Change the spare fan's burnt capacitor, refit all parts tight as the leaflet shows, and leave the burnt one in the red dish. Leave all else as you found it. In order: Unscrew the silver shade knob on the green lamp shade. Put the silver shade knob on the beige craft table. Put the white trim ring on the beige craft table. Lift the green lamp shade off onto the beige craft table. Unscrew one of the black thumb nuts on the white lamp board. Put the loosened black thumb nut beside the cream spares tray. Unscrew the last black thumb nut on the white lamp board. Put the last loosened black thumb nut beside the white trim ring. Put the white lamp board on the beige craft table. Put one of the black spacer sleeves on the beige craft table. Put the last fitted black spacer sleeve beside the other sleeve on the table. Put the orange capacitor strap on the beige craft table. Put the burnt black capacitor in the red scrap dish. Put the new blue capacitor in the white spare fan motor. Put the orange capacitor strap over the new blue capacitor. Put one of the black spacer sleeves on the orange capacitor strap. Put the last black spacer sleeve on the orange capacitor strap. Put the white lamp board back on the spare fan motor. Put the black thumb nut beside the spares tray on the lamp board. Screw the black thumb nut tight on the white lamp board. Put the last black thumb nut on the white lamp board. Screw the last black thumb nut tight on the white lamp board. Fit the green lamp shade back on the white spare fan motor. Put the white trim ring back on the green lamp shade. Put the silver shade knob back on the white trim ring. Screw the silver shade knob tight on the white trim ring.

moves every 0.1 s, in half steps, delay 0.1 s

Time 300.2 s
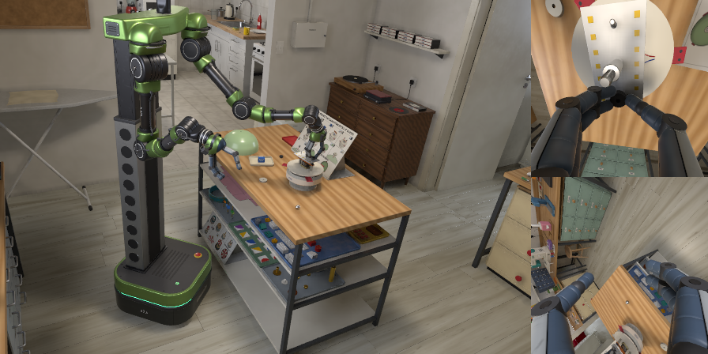C527 R480687623555578471425562522072t500455645i512544647m488544647e383702692 L580722749493600495583509555013t500516644i512487645m488485646e486672771

L496496501504352499500t500479490i500514494m500517493
L496496501504360499500t500480491
L497494503504396499500
hold
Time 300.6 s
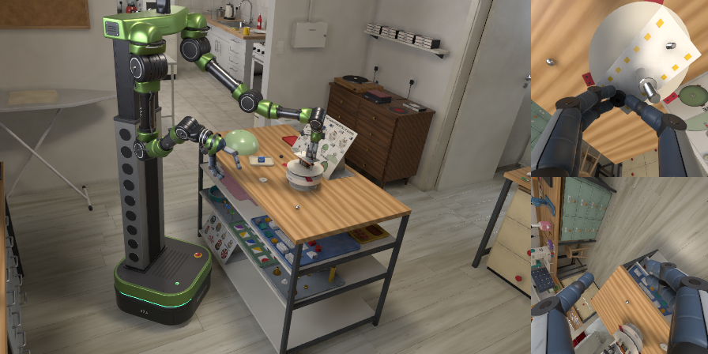C527 R480687623556578471425562522072t500455645i512544647m488544647e383702692 L580722749499600492521508597012t500515644i512487645m488485646e494661766

hold
L499496502500490500500t500482492m500516493
hold
hold
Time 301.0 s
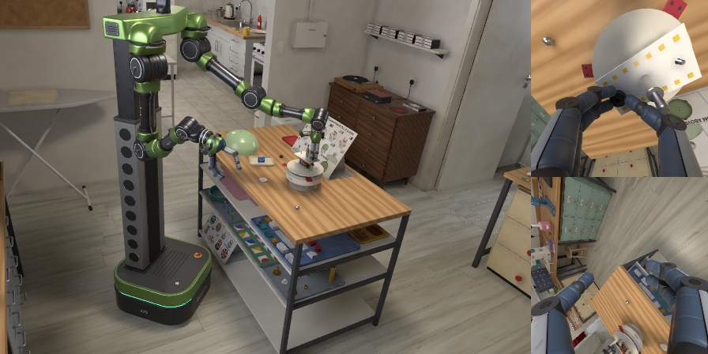C527 R480687622555578471425562522072t500455645i512544647m488544647e383702692 L580722749500600493503507600012t500515644i512487645m488485646e498655765

Li500513495
Lt500486494i500510496m500512495
L501496502500502500500t500495499i500503499m500504499
L501496502500512500500t500501500i500499500m500499500
L501496502500550500500t500502500i500498500m500498500
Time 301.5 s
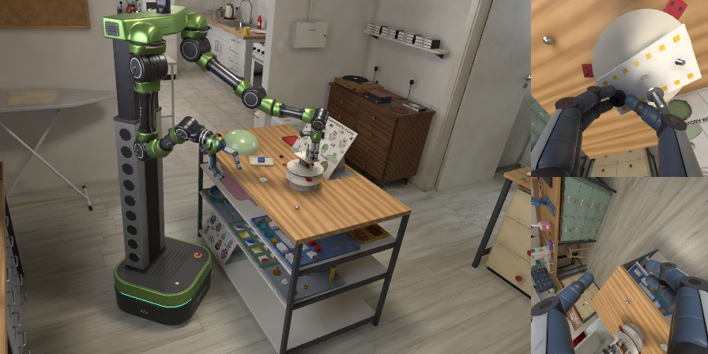C527 R480687622555578471425562522072t500455645i512544647m488544647e383702692 L580722749500600493503507600014t500516644i512486646m488484646e498654765

L502498499500592500500t500503500i500497500m500497500
L500498500500624500500
L498498501500640500500
L497498503501646498500
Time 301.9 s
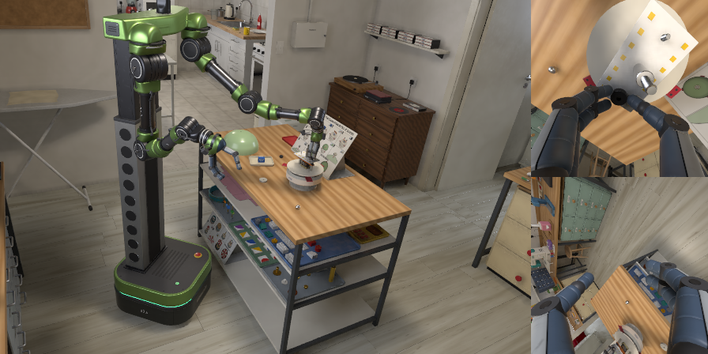C527 R480687623555578471425562522072t500455645i512544647m488544647e383702692 L581722748496600493548508587020t500519644i512482646m488481646e493662766

L499498502501648498500
L499498502501648496500
L501496502499642496500
L501498502499604496500
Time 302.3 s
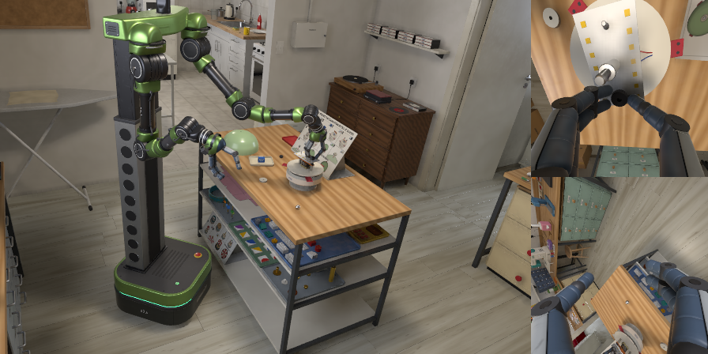C527 R480687623555578471425562522072t500455645i512544647m488544647e383702692 L580722748492600498596508526021t500520644i512483646m488481646e486673771

L502496501499560496500t500500499
L501498502
Lt500501500i500497500m500498500
Lt500502501
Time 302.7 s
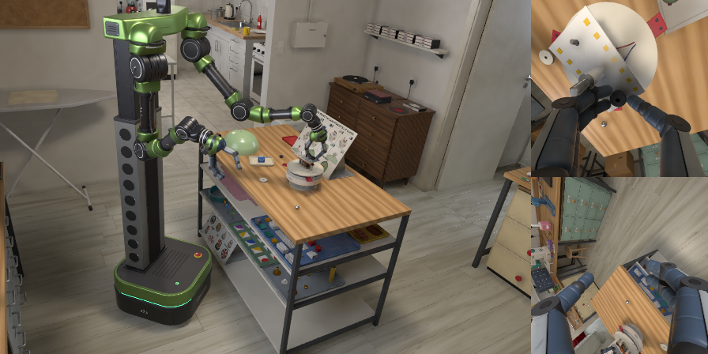C527 R480687623555578471425562522072t500455645i512544647m488544647e383702692 L581721748493600500599507491021t500520644i512482646m488481646e484675774

Li500497501
Lt500499501i500503501m500504500
L496498501t500497501i500503501
L496498501500498500500i500505500
Lt500496500i500504500m500504500
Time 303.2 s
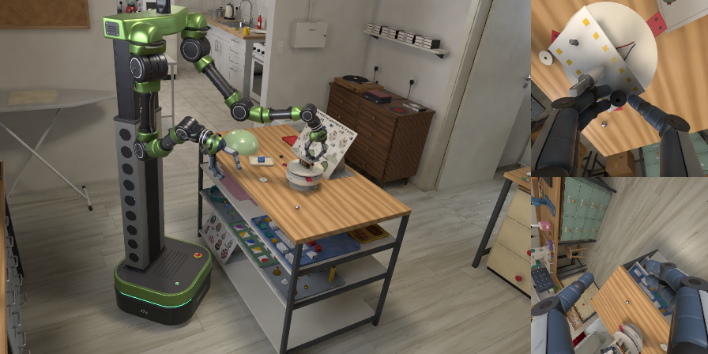C527 R480687623555578471425562522072t500455645i512544647m488544647e383702692 L580721748493600500599507490021t500520645i512482647m488482646e484676774

L496498501500496500500t500498499i500502499m500502499
L498500501500496500500t500491496i500507497m500507497
L498500501500488500500t500489495i500508496m500509496
L496498501500452500500t500489495i500508497m500509497
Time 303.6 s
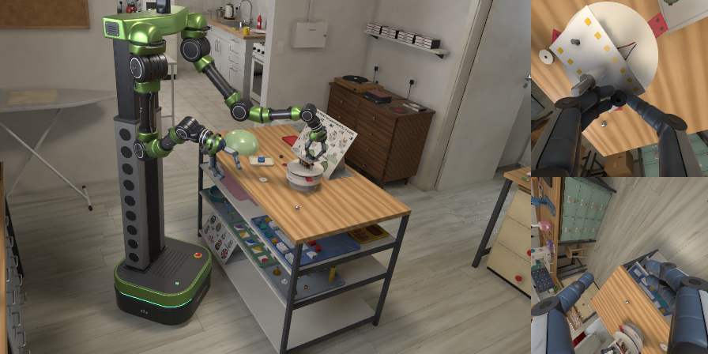C527 R480687623555578471425562522072t500455645i512544647m488544647e383702692 L580721748493600500599507492016t500518645i512486646m488484646e484676774

L497496503501410502500t500486494i500510496m500511496
L497496503500376500500t500485494m500512496
L497496503500360500500t500482492i500512496m500514495
L497496503502354499500t500480490i500514494m500516493
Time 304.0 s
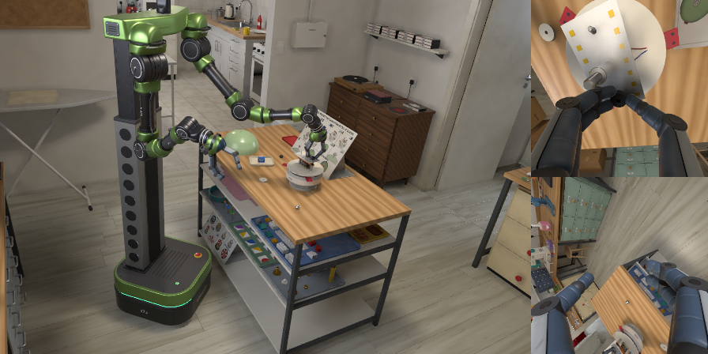C527 R480687623555578471425562522072t500455645i512544647m488544647e383702692 L580722748492600497596508528013t500517644i512487645m488485646e485674772

L497496503502352499500t500478489i500515493m500518492
L496496501502352499500m500517493
L496496501504358499500t500479490
L497496503504396499500
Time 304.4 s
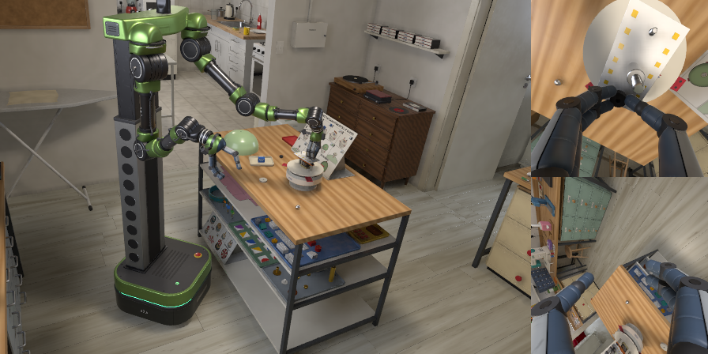C527 R480687623555578471425562522072t500455645i512544647m488544647e383702692 L580722749496600492547509588012t500516643i512487645m488485645e492665767

L499496502504438501500
L499496502
hold
hold
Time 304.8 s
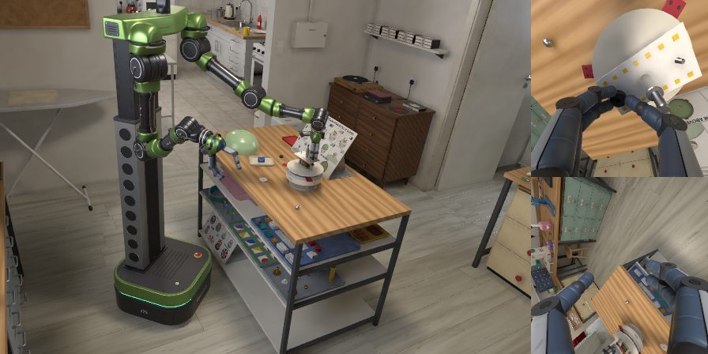C527 R480687622555578471425562522072t500455645i512544647m488544647e383702692 L580722749500600493504507600012t500516643i512487645m488485645e498654765

hold
L499496502499502498500t500484493i500512495m500513494
L501496502499512498500t500494498i500504498m500505498
L501496502499548498500t500501500i500499500m500499500
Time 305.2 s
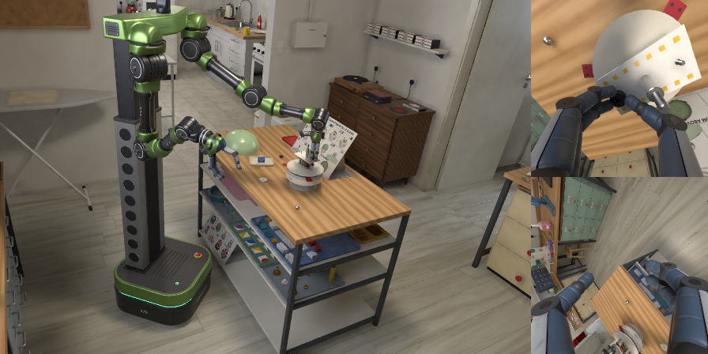C527 R480687622555578471425562522072t500455645i512544647m488544647e383702692 L580722749500600493503507600012t500516643i512487645m488485645e498654764

L502496501500592500500t500502500i500498500m500498500
L500496500500624500500t500503500i500498500m500497500
L500498500500642500500m500498500
L499498502501646498500
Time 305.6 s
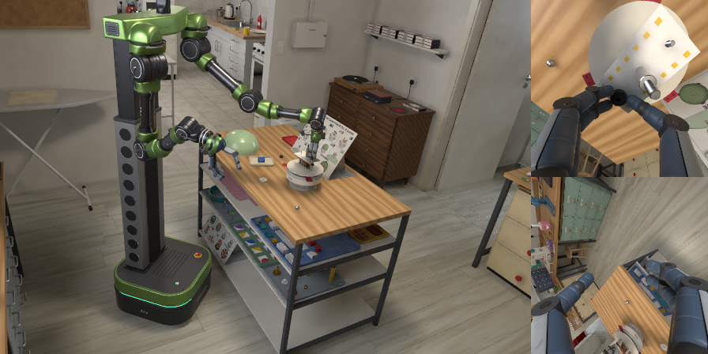C527 R480687623555578471425562522072t500455645i512544647m488544647e383702692 L580721748497600493539508592018t500519644i512484646m488483646e493662766

L499498502501648498500
L499498502501648496500
L501498502499642496500
L501498502499604496500
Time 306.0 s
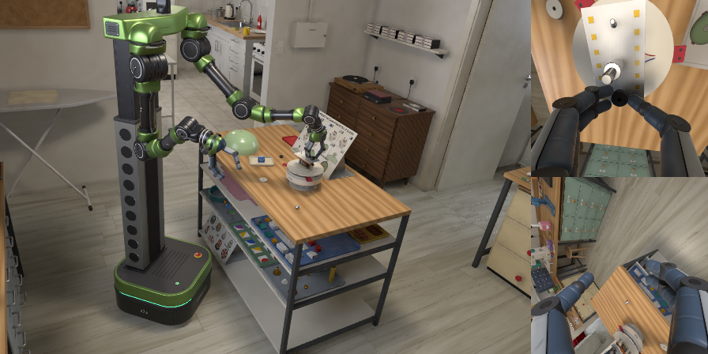C527 R480687623555578471425562522072t500455645i512544647m488544647e383702692 L580721748492600497593508535020t500520644i512484645m488482646e486673771

L501496502499560496500t500499499
Lt500499500i500499500m500499500
Lt500500501i500496501m500498501
L498498501t500502502m500497501
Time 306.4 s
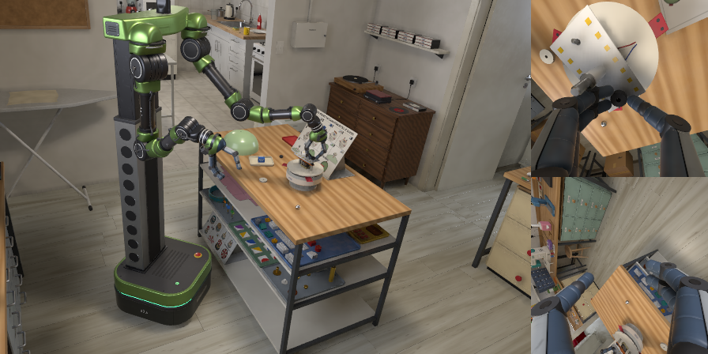C527 R480687623555578471425562522072t500455645i512544647m488544647e383702692 L580721748493600500599507491019t500519643i512484645m488482646e484676774

Li500496501
Lt500498501i500503500m500504500
Lt500496500i500504500
L498500501500498500500t500495500m500505500
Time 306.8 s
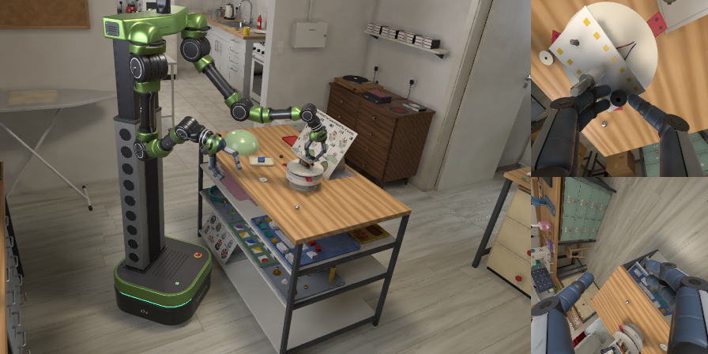C527 R480687623555578471425562522072t500455645i512544647m488544647e383702692 L580721748493600500599507490021t500520645i512481646m488481647e484676774

L498500501500496500500i500501500m500502500
Lt500489496i500507498m500509497
L498498501500496500500t500484493i500512496m500513495
L496498501500488500500t500486493i500510496m500512495
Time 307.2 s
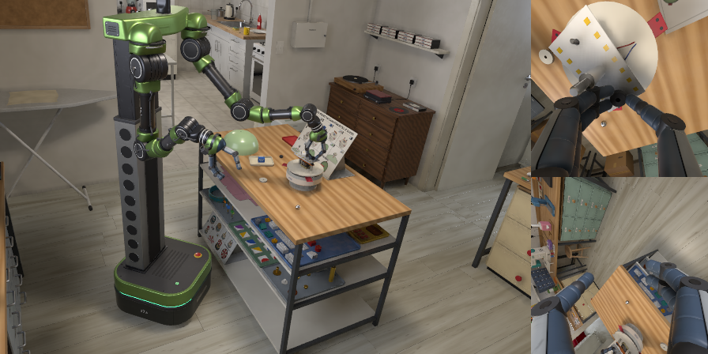C527 R480687623555578471425562522072t500455645i512544647m488544647e383702692 L580721748493600500599507492014t500516645i512485646m488484646e484676774

L497498503500452500500t500487495i500509497m500512496
L495498503500410500500t500489496i500508498m500511497
L495498503500378500500t500487495i500509497m500512496
L497498503500360500500t500484493i500509496m500513495
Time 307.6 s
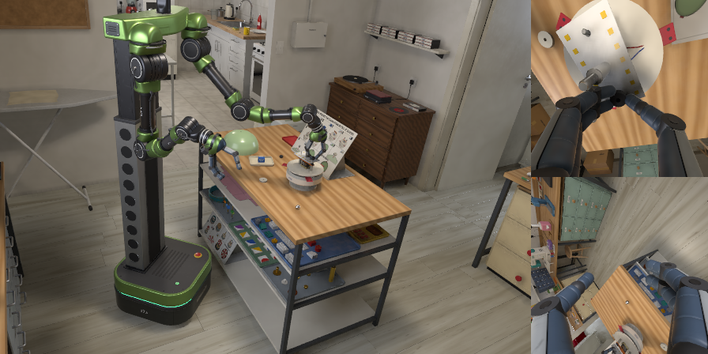C527 R480687623555578471425562522072t500455645i512544647m488544647e383702692 L580722748493600498598507520013t500516645i512486646m488485646e484675773

L497498503502354499500i500509496
L497498503502352499500t500485494i500508497m500512496
L497498503502352499500
L497498503502358499500
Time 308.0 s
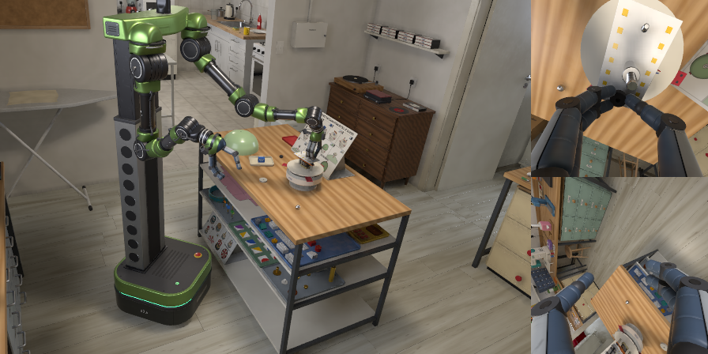C527 R480687623555578471425562522072t500455645i512544647m488544647e383702692 L580722749496600492555509583013t500516644i512486646m488485646e490668768

L497498503504396501500
L497498503504438501500
L499498502502474501500
Lt500487495m500511495
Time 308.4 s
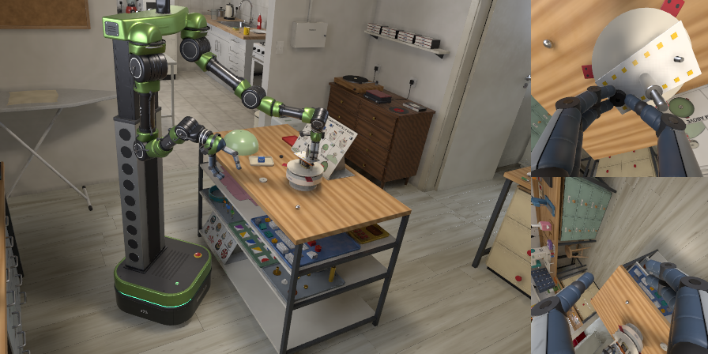C527 R480687622556578471425562522072t500455645i512544647m488544647e383702692 L580722749500600493505507600013t500516644i512486646m488485646e498655765

hold
Li500508497m500511496
Lt500490497i500506498m500508497
L498498501500502500500t500497499i500502499m500503499
L498498501500510500500t500501500i500499500m500499500
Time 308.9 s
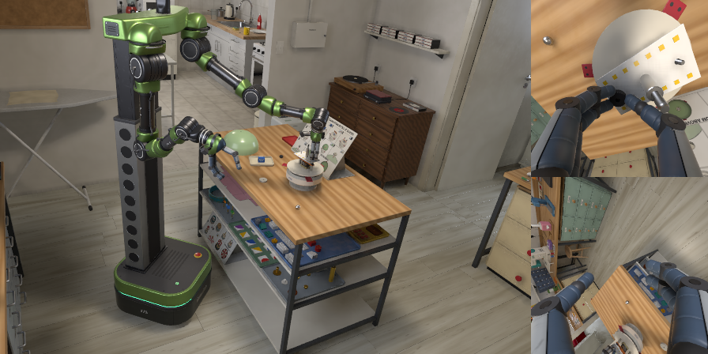C527 R480687622555578471425562522072t500455645i512544647m488544647e383702692 L580722749500600493503507600013t500516645i512486646m488485646e499653764

L500500500499548498500t500502500i500498500m500498500
L500500500498592499500t500503500i500497500m500497500
L500500500500626500500t500503500i500497500m500496500
L499498502500642500500i500497500m500497500
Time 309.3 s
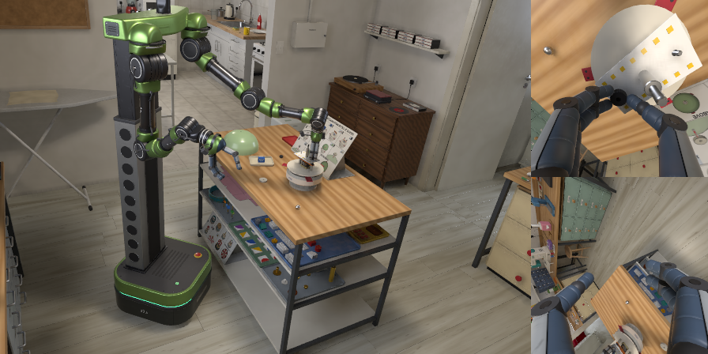C527 R480687622555578471425562522072t500455645i512544647m488544647e383702692 L580722748499600492522508597018t500519645i512483646m488483646e496659765

L499496502501646498500i500498500
L499496502501648498500i500498500m500499500
L499498502501648496500t500501500i500498500m500499500
L501498502501640496500m500499500
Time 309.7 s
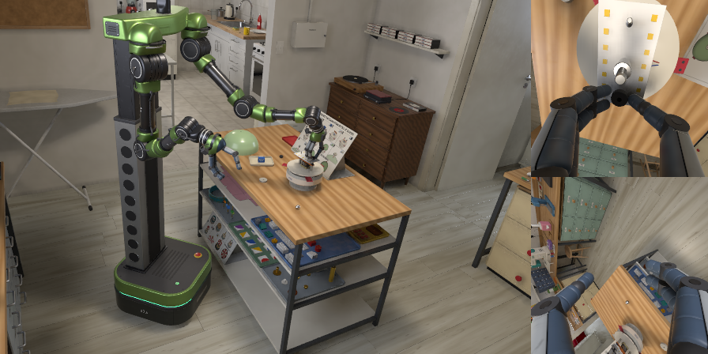C527 R480687623555578471425562522072t500455645i512544647m488544647e383702692 L580722748493600496584509553023t500521645i512481646m488480646e487671770

L501498502499604496500t500501500
Lt500501500m500499500
hold
hold
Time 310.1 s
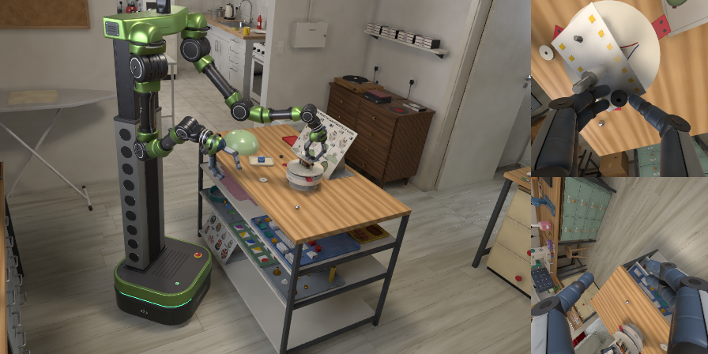C527 R480687623555578471425562522072t500455645i512544647m488544647e383702692 L580722748493600501600507494025t500522645i512479646m488479646e484675774

L498498501
Li500499500
Lt500497500i500503500m500504500
Lt500496500
L498498501500498500500i500504500m500505500
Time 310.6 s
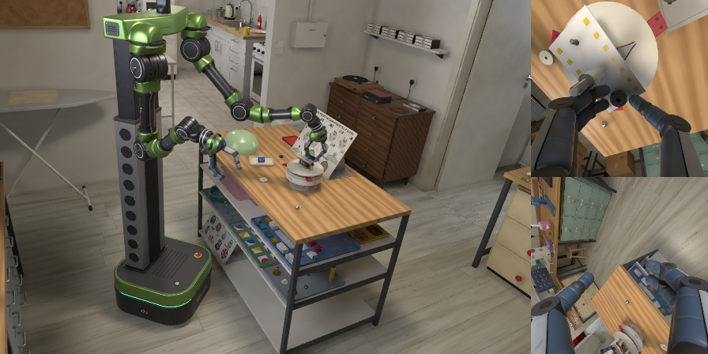C527 R480687623555578471425562522072t500455645i512544647m488544647e383702692 L580722748493600500599507490025t500522645i512479646m488479646e484676774

Lt500496500i500504500m500505500
L498498501500496500500i500504500
L498498501500496500500t500491496i500506498m500507497
L496498501500488500500t500483492i500511495m500514494
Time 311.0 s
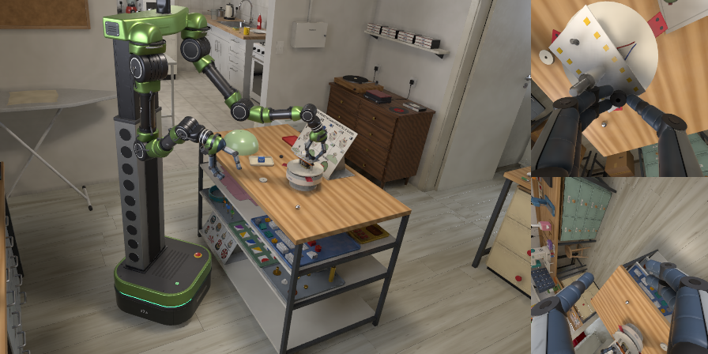C527 R480687623555578471425562522072t500455645i512544647m488544647e383702692 L580721748493600500599507491017t500518645i512484646m488483647e484675774

L497498503500448500500t500483492i500511495
L497498503500402500500i500510496
L495496503500366500500t500483493i500511496m500515495
L495496503500348500500t500480491i500513495m500516493
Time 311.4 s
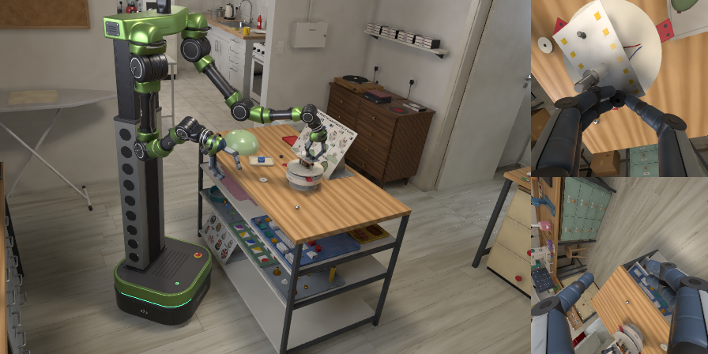C527 R480687623555578471425562522072t500455645i512544647m488544647e383702692 L580722748492600498599508513013t500516644i512486645m488485646e485675773

L495496503502340499500t500478489i500515494m500518492
L497496503504346499500t500479490m500517493
L497496503504386499500i500513495
L497496503504432499500
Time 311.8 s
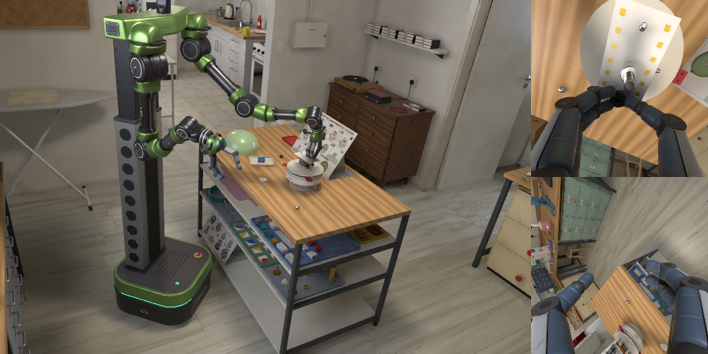C527 R480687623555578471425562522072t500455645i512544647m488544647e383702692 L580722749495600492557509581012t500515644i512487645m488485646e491666768

hold
Lt500481491
Lt500483493i500512496m500515494
Lt500486495i500509497m500512496
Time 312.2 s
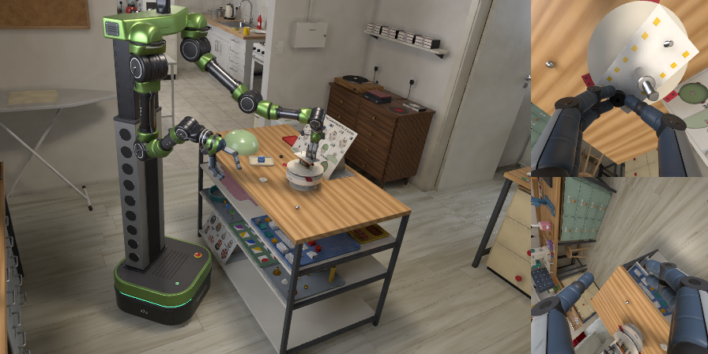C527 R480687622555578471425562522072t500455645i512544647m488544647e383702692 L580722749498600493532507595012t500515644i512486645m488485646e494661766

Lt500489496i500508497m500510496
L498498501500502500500t500496499i500503499m500504499
L498498501500510500500t500501500i500499500m500499500
L500498500500540500500t500502500i500498500m500498500
L500498500500576500500t500503500i500497500m500497500
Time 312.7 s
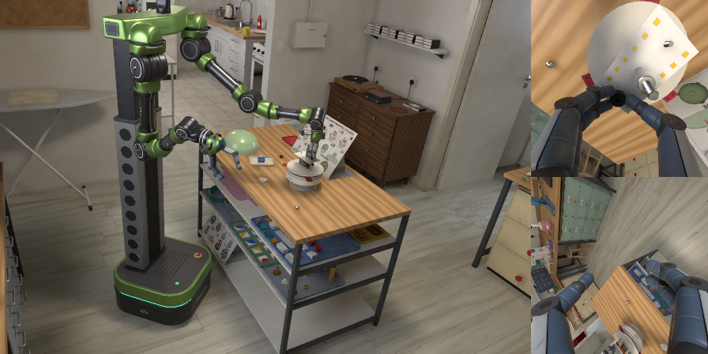C527 R480687623555578471425562522072t500455645i512544647m488544647e383702692 L580722749498600493532507594015t500517644i512485646m488484646e494661766

L500498500500602500500t500502499
L498498501499616498500
L498498501499620498500
L498498501499622498500i500499500m500498500
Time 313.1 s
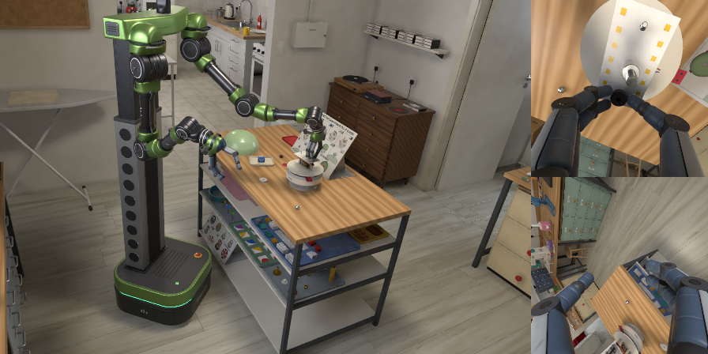C527 R480687623555578471425562522072t500455645i512544647m488544647e383702692 L580721748494600494571508570020t500519644i512482646m488481646e489668768

L498498501501622498500
L499498502499616496500i500499500
L501498502499584496500
L501498502499548496500t500499501
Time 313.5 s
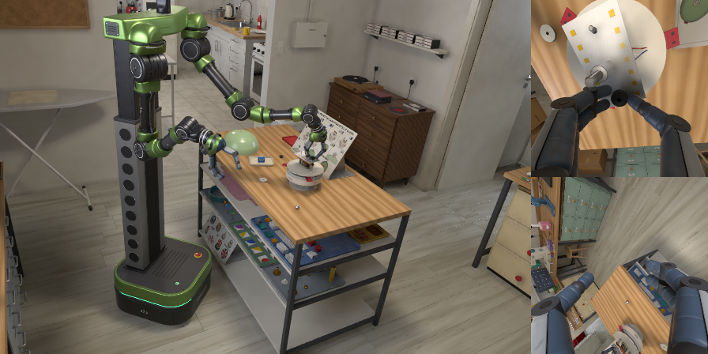C527 R480687623555578471425562522072t500455645i512544647m488544647e383702692 L580721748492600499599508511022t500520644i512481646m488480647e485674773

hold
L498498501t500501501i500499500
Lt500502501i500498501m500499500
Lt500503501
